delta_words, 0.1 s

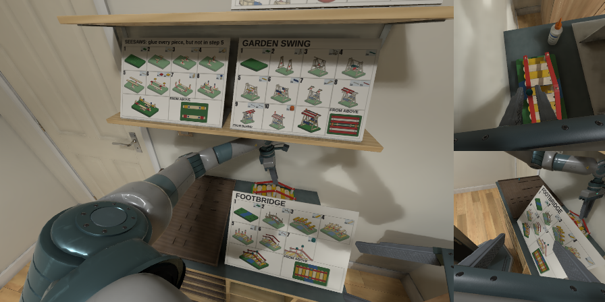R 270 397 122, -53 71 47, 66 0 75, 113. L 250 618 593, 35 93 -8, -22 0 -98, 27. Base. Head 42 36. Camera 741, 0 59 81, 100 0 0

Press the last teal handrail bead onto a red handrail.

R right 0 tipaway 0 L left 5 up 7 away 1 B500500500
